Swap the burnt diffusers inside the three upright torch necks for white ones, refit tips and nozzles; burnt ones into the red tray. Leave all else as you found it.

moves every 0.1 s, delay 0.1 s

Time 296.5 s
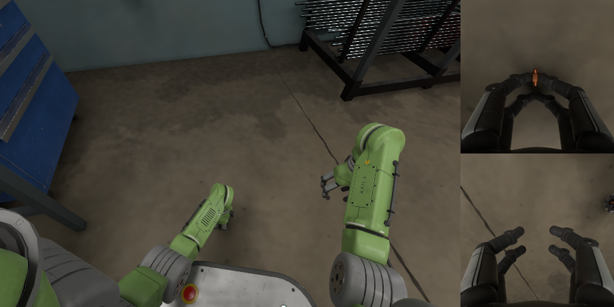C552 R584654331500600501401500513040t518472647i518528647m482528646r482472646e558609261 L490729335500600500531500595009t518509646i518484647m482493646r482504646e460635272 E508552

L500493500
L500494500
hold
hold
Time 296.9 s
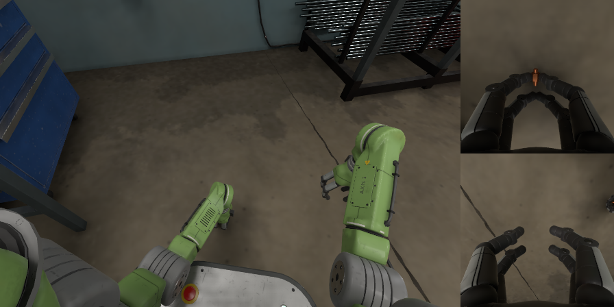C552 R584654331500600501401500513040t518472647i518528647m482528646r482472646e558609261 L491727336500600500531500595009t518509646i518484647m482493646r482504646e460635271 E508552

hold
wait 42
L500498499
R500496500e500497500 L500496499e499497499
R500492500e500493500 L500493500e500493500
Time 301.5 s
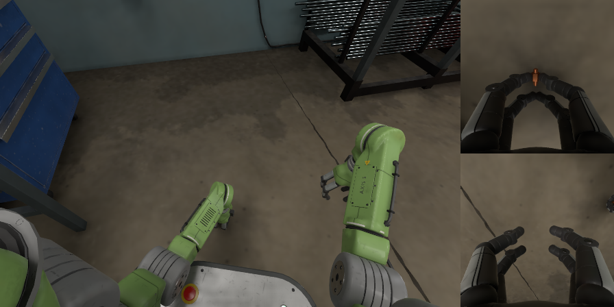C552 R584654331500600501401500513040t518472647i518528647m482528646r482472646e558609261 L491726335500600500531500595009t518509646i518484647m482493646r482504646e460635271 E508552

R500489499e500490500 L500490501e500490501
R500487499e500488500 L500487500e500487500
R500484500e500484500 L500484500e500484500
R499481500e500481501 L500481500e500481500
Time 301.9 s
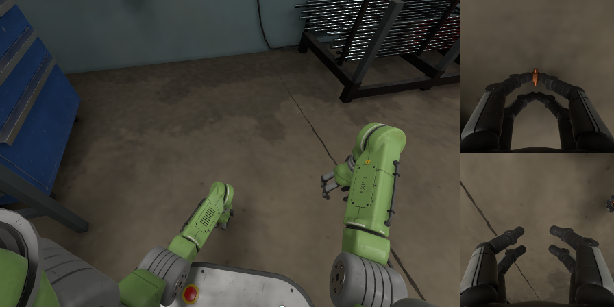C552 R584653331500600501401500513040t518472647i518528647m482528646r482472646e558610261 L491726335500600500531500595009t518509646i518484647m482493646r482504646e460636271 E508552

R499478500e500480501 L500478500e500480499
R500475499e500478501 L500475500e499479498
R500474499e500477501 L500474500e499478499
R500476500e500477501 L500476500e500477500
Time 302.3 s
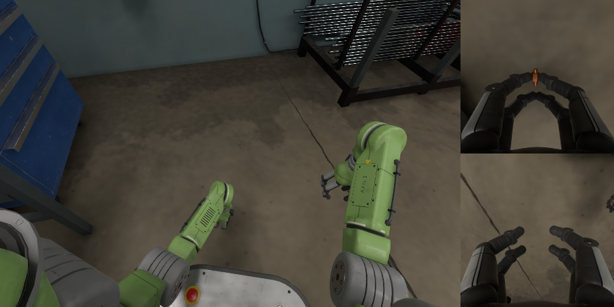C552 R584652331500600501401500513040t518472647i518528647m482528646r482472646e558610262 L491725336500600500531500595009t518509646i518484647m482493646r482504646e460636270 E508552

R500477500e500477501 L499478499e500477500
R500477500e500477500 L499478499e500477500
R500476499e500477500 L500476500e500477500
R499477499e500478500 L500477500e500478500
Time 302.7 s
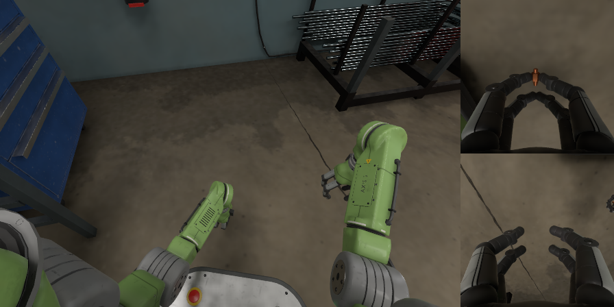C552 R584652331500600501401500513040t518472647i518528647m482528646r482472646e558610262 L490725335500600500531500595009t518509646i518484647m482493646r482504646e460636270 E508552

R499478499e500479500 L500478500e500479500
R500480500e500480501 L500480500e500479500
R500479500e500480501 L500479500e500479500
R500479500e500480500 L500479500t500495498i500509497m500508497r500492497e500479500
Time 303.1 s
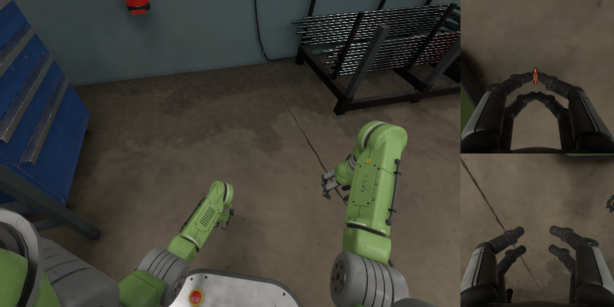C552 R584652331500600501401500513040t518472647i518528647m482528646r482472646e558610262 L490725335500600500531500595006t518508646i518486647m482493646r482504646e460636270 E508552

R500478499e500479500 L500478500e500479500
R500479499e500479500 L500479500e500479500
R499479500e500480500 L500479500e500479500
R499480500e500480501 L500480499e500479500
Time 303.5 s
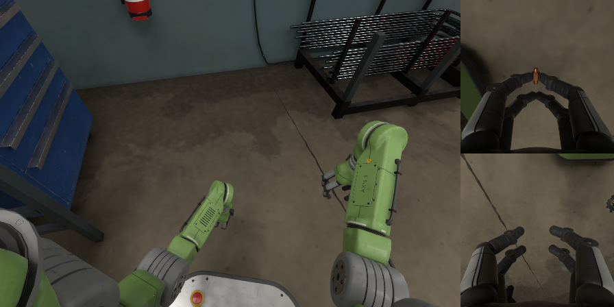C552 R584652331500600501401500513040t518472647i518528647m482528646r482472646e558609262 L490725335500600500531500595007t518508646i518486647m482492646r482504646e460636270 E508552

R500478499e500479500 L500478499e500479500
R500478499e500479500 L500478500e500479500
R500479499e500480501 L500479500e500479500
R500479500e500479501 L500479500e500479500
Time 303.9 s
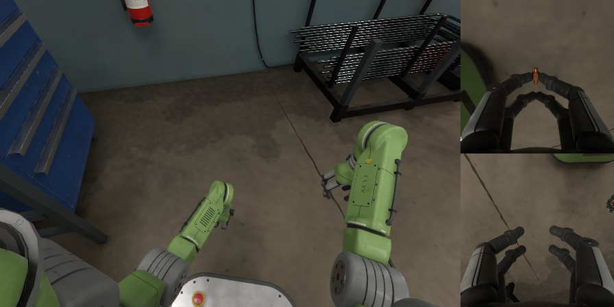C552 R584652331500600501401500513040t518472647i518528647m482528646r482472646e558609262 L491725335500600500531500595007t518508646i518486647m482492646r482504646e460636270 E508552

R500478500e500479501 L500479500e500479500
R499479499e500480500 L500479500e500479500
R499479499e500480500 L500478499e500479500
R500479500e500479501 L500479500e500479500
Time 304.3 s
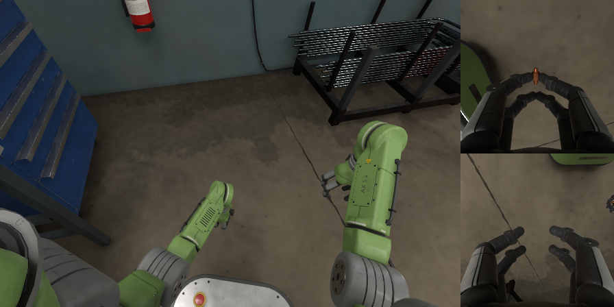C552 R584652331500600501401500513040t518472647i518528647m482528646r482472646e558610261 L491725335500600500531500595007t518508646i518486647m482492646r482504646e460636270 E508552

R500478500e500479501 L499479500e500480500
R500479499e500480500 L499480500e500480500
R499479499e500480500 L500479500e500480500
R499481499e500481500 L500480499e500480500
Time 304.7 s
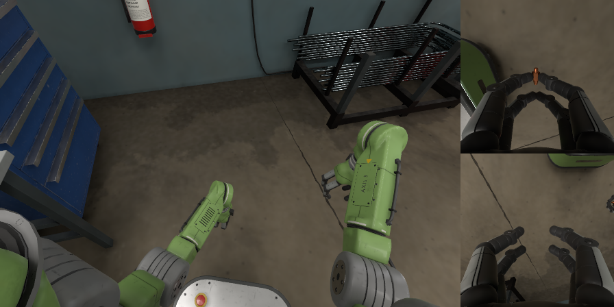C552 R584652331500600501401500513040t518472647i518528647m482528646r482472646e558609261 L490725335500600500531500595007t518508646i518486647m482492646r482504646e460636270 E508552

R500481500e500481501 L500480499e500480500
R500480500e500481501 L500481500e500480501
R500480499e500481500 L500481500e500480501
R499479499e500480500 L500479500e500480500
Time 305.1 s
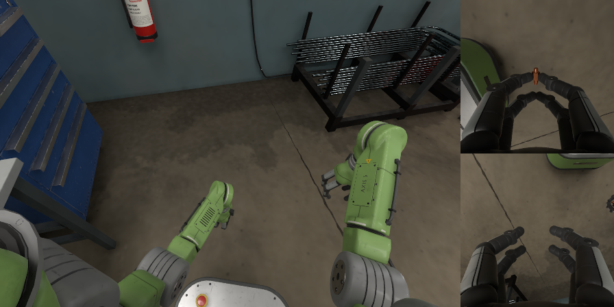C552 R584652331500600501401500513040t518472647i518528647m482528646r482472646e558609262 L490725335500600500531500595007t518508646i518486647m482492646r482504646e460636270 E508552

R499479499e500480501 L500479500e500480500
R500480499e500481501 L500480499e500480500
R500480499e500480501 L500480499e500480500
R500479500e500480501 L499479500e500480500
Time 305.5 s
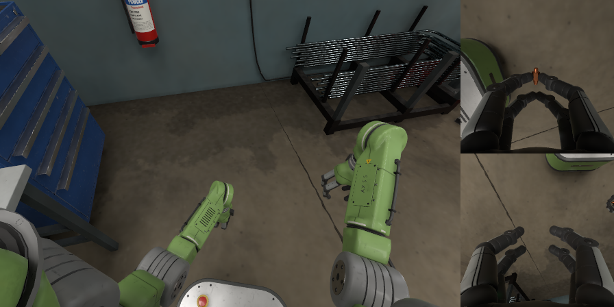C552 R584652331500600501401500513040t518472647i518528647m482528646r482472646e558610261 L491725335500600500531500595007t518508646i518486647m482492646r482504646e460636270 E508552

R499479500e500480501 L499479500e500480500
R499480499e500481500 L500481500e500480501
R500483499e500483500 L500484499e501481501
R500487499e500485500 L500487499e501483502
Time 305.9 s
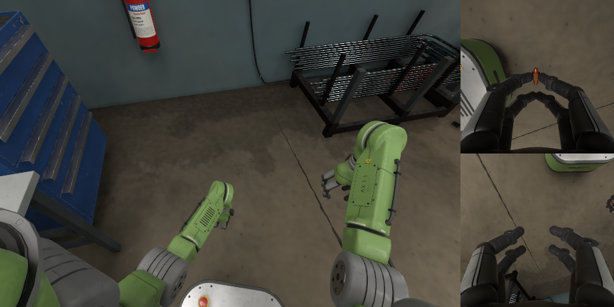C552 R584652331500600501401500513040t518472647i518528647m482528646r482472646e558609261 L491725335500600500531500595007t518508646i518486647m482492646r482504646e460636270 E508552

R500490499e500489500 L500490500e501488501
R499494499e500494500 L500493500e500493501
hold
hold
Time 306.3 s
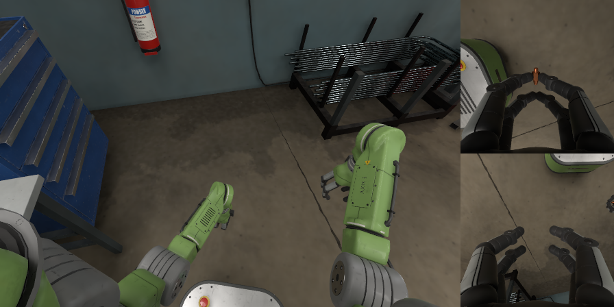C552 R584654331500600501401500513040t518472647i518528647m482528646r482472646e558609261 L491726335500600500531500595007t518508646i518486647m482492646r482504646e460635271 E508552

hold
hold
R500497499
R500495499e500496501 L499496500e500496500
R500492500e500492501 L499491500e500492500
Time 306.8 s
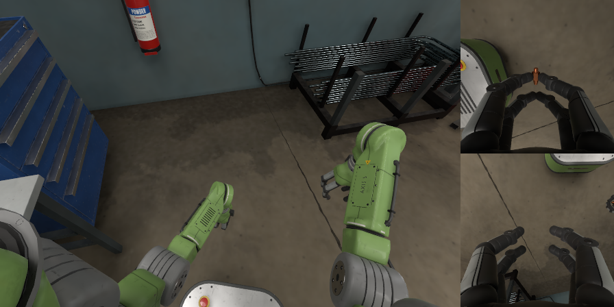C552 R584653331500600501401500513040t518472647i518528647m482528646r482472646e558609261 L491726335500600500531500595007t518508646i518486647m482492646r482504646e460635271 E508552

R499488500e500488501 L500487499e500488500
R499484499e500485501 L500485499e500485500
R500480499e500483501 L500481500e500483500
R500477499e501480501 L499477500e499482499
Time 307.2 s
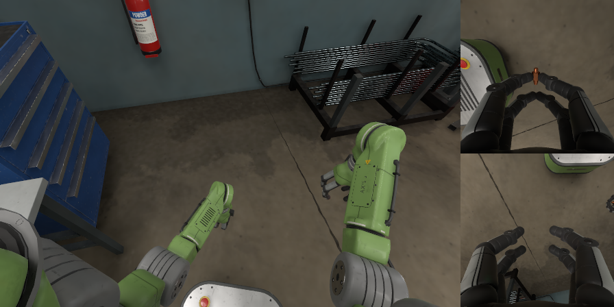C552 R584653331500600501401500513040t518472647i518528647m482528646r482472646e558610261 L491726335500600500531500595007t518508646i518486647m482492646r482504646e460635271 E508552

R499477499e500480501 L499477499e499481499
R499479499e500480501 L500479499e500481500
R500480499e500481501 L500481499e500481500
R500482499e500482501 L500482500e500481501
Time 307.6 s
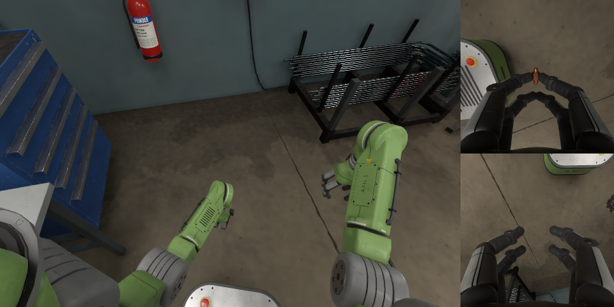C552 R584652331500600501401500513040t518472647i518528647m482528646r482472646e558609261 L490724335500600500531500595007t518508646i518486647m482492646r482504646e460636270 E508552

R500481500e500482501 L500482499e500481501
R499481499e500482501 L500481500e500481500
R499482499e500482500 L500481500e500482500
R499482499e500482501 L500482499e500483500
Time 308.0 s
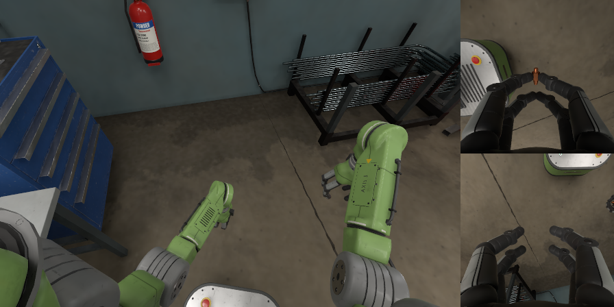C552 R584652331500600501401500513040t518472647i518528647m482528646r482472646e558609261 L490725335500600500531500595007t518508646i518486647m482492646r482504646e460635270 E508552

R500481499e500482501 L500481499e500482500
R500481499e500482501 L499481499e500481500
R500480499e500481501 L499481500e500481500
R499480499e500481501 L500481500e500482500
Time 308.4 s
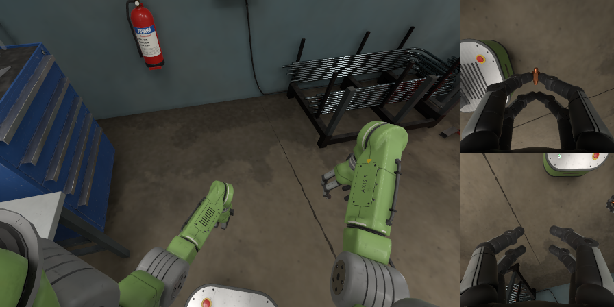C552 R584652331500600501401500513040t518472647i518528647m482528646r482472646e558609261 L490725335500600500531500595007t518508646i518486647m482492646r482504646e460636270 E508552

R499482499e500483501 L500482500e500482501
R499482500e500483501 L500482499e500482500
R500482500e500482501 L500482499e500482500
R500482499e500482501 L500482499e500482500
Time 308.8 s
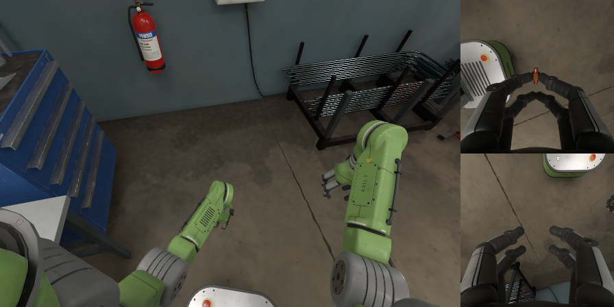C552 R584652331500600501401500513040t518472647i518528647m482528646r482472646e558609261 L491724335500600500531500595007t518508646i518486647m482492646r482504646e460635270 E508552

R500481499e500482500 L499481499e500482500
R499482499e500483500 L499482500e500482501
R499482499e500483501 L500482500e500482501
R499481499e500482501 L500482499e500482500
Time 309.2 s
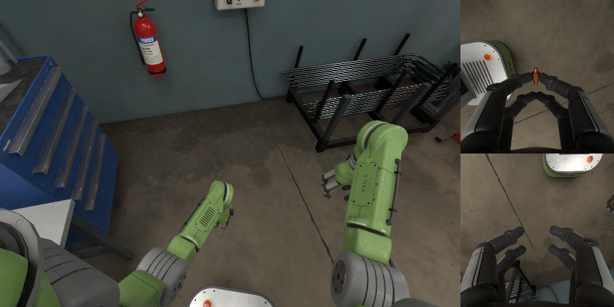C552 R584652331500600501401500513040t518472647i518528647m482528646r482472646e558609261 L490725335500600500531500595007t518508646i518486647m482492646r482504646e460635270 E508552

R500481499e500482501 L500481499e500482500
R500482499e500483501 L499482499e500482500
R499482499e500482501 L499482500e500482501
R499482499e500482500 L500482500e500482501
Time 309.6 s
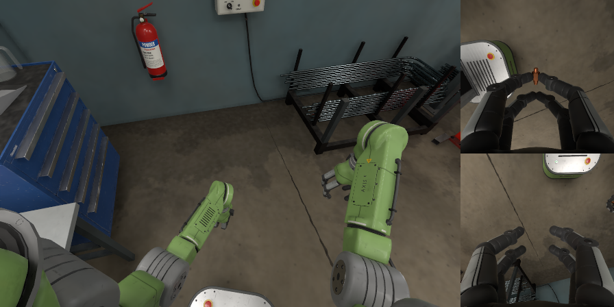C552 R584652331500600501401500513040t518472647i518528647m482528646r482472646e558609261 L490725335500600500531500595007t518508646i518486647m482492646r482504646e459635270 E508552

R499483499e500483501 L500483500e500483501
R500482499e500483501 L500482499e500483500
R500482499e500484501 L499483499e500483500
R500483499e500484501 L499483499e500483500
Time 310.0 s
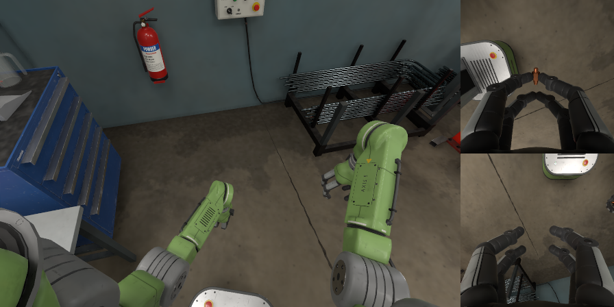C552 R584652331500600501401500513040t518472647i518528647m482528646r482472646e558609261 L491724335500600500531500595007t518508646i518486647m482492646r482504646e460635270 E508552

R499482499e500483501 L500482499e500483500
R499482499e500483501 L500482500e500483501
R499483499e500483501 L500483500e500483501
R499483499e500483501 L500483499e500483501
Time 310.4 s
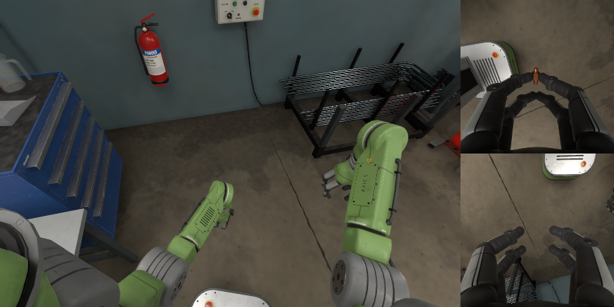C552 R584652331500600501401500513040t518472647i518528647m482528646r482472646e558609261 L490724335500600500531500595007t518508646i518486647m482492646r482504646e460635270 E508552

R500483499e500484501 L499484499e500483500
R500486499e500486500 L499486499e500484501
R499490499e500488500 L500489499e501485503
R499494499e500492500 L500493499e501490502
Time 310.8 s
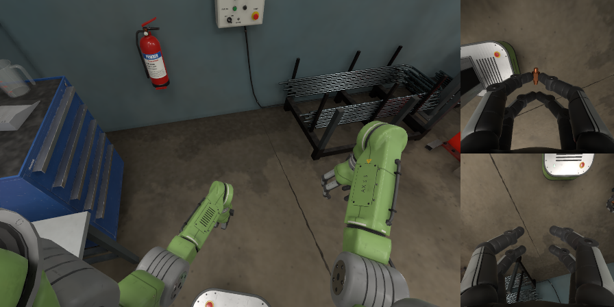C552 R584652331500600501401500513040t518472647i518528647m482528646r482472646e558609261 L490725335500600500531500595006t518508646i518486647m482492646r482504646e460635270 E508552

hold
hold
L499499500
hold
hold
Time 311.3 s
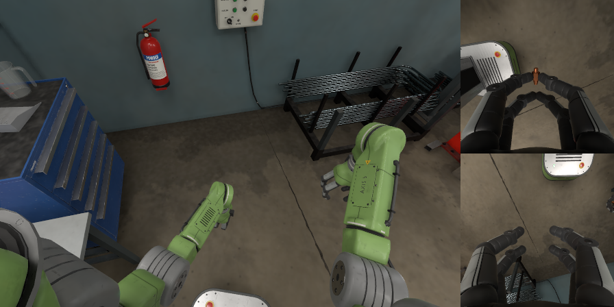C552 R584653331500600501401500513040t518472647i518528647m482528646r482472646e558609261 L490726335500600500531500595006t518508646i518486647m482492646r482504646e460634271 E508552

L491496506500499500500
L480493513500498500500
L467490520500496500500
L455488525501495500500
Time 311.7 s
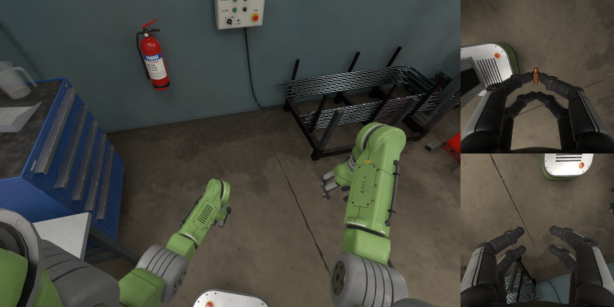C552 R584653331500600501401500513040t518472647i518528647m482528646r482472646e558609261 L486725338500600500530500595006t518508646i518486647m482492646r482504646e459634272 E508552

L442484527501494500500
L430482526500494500500
L421482520500493501500
L416482513500493501500
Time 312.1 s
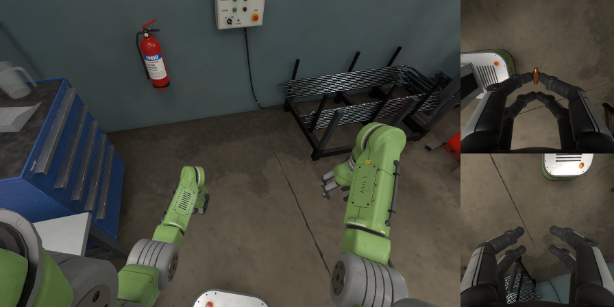C552 R584653331500600501401500513040t518472647i518528647m482528646r482472646e558609261 L462719350501600500521499598006t518508646i518486647m482492646r482504646e453632277 E508552

L414482506500493501500
L413481500500493501500
L412480493500493501500
L412481484500493502500
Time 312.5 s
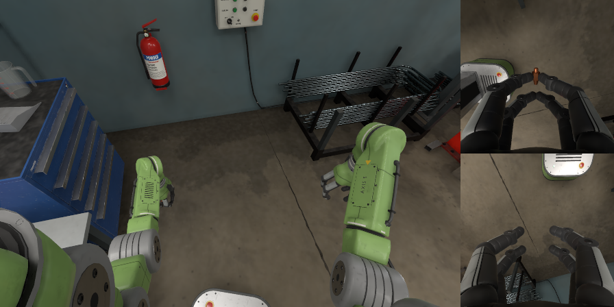C552 R584653331500600501401500513040t518472647i518528647m482528646r482472646e558609261 L425711353501600501511499599006t518508646i518486647m482492646r482504646e443629281 E508552

L413489475499493502500
L414497467499493501500
L419500456500493501500e467491495
L424499446500493501500
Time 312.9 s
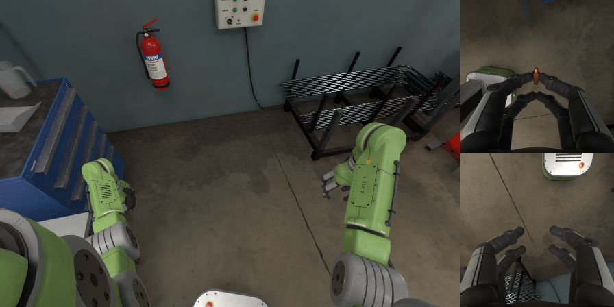C552 R584653331500600501401500513040t518472647i518528647m482528646r482472646e558609261 L387706344501600501500499600006t518508646i518486646m482492646r482504646e429626282 E508552

L432500436499493501500
R501499498 L440501429499493502500
L449501424500493502500
L457502422500493501500
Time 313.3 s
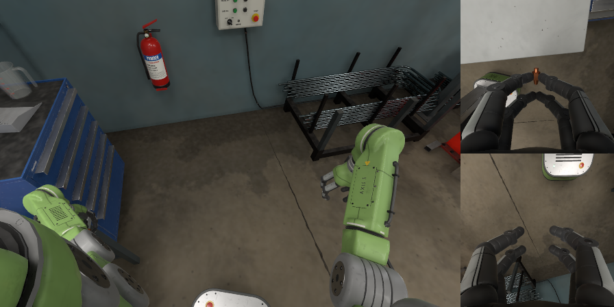C552 R585654331500600501401500513040t518472647i518528647m482528646r482472646e558609261 L357708318501600501490499599006t518508646i518487646m482492646r482504646e417624275 E508552

L467507428499494501500i500507497
L475513437499495501500t500497499i500505498m500509496r500490495
L502498502500500500500m500510496
Lt500497499
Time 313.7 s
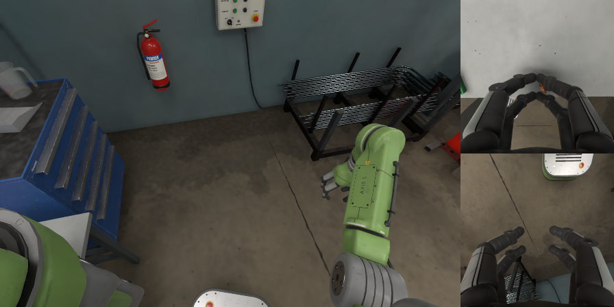C552 R585654331500600501401500513040t518472647i518528647m482528646r482472646e558609261 L341711288500600501481499598000t518505645i518492645m482492646r482504646e410625264 E508552

Lt500497499i500505498
hold
hold
hold
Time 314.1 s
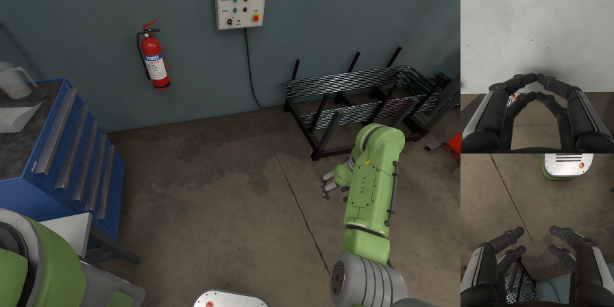C552 R585654331500600501401500513040t518472647i518528647m482528646r482472646e558609261 L344709294500600501482499598000t518504645i518492645m482492646r482504646e412624266 E508552

L500500499
hold
hold
hold
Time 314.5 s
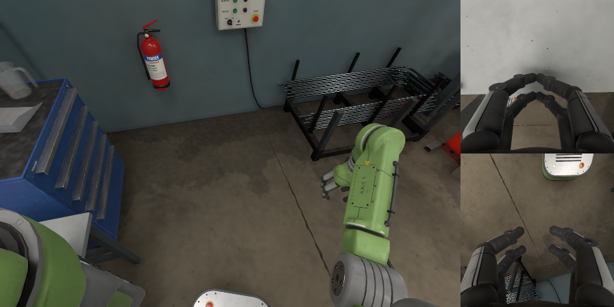C552 R585654331500600501401500513040t518472647i518528647m482528646r482472646e558609261 L344709295501600501482499598000t518504645i518492645m482492646r482504646e412624267 E508552

hold
hold
hold
hold
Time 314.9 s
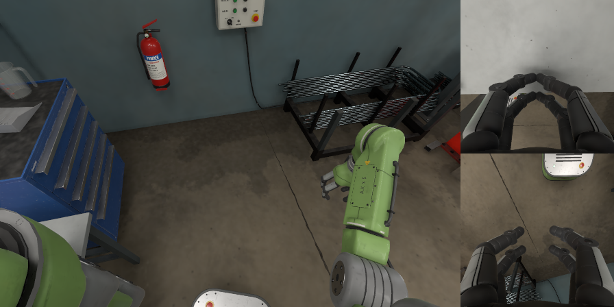C552 R585654331500600501401500513040t518472647i518528647m482528646r482472646e558609261 L344709295501600501482499598000t518504645i518492645m482492646r482504646e412624266 E508552

hold
hold
hold
hold
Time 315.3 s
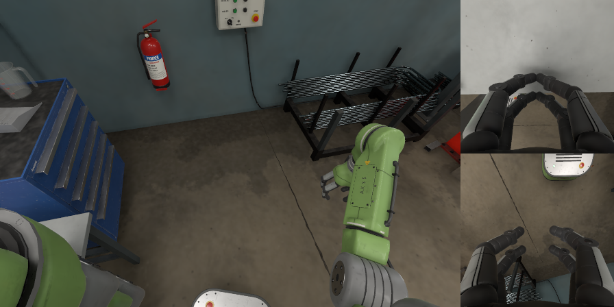C552 R585654331500600501401500513040t518472647i518528647m482528646r482472646e558609261 L344709295501600501482499598000t518504645i518492645m482492646r482504646e412624267 E508552

hold
hold
hold
hold
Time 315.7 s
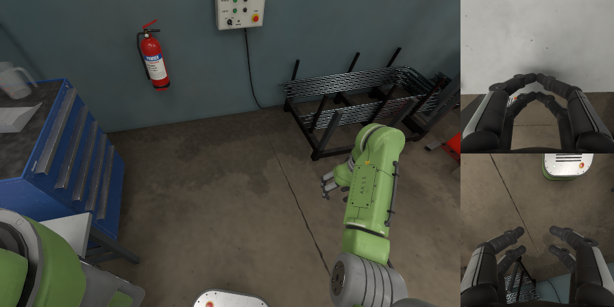C552 R585654331500600501401500513040t518472647i518528647m482528646r482472646e558609261 L344709295501600501482499598000t518504645i518492645m482492646r482504646e412624267 E508552

hold
hold
hold
hold
